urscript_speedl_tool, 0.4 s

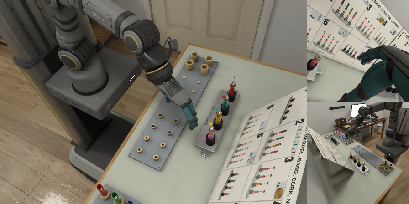R 1 586 390, 0 100 0, 59 -1 -81, 81, tips 13 -11 103, 20 89 104, 5 89 105. Base. Camera 1636, -9 80 59, 99 12 0

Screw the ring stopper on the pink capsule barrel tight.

halt
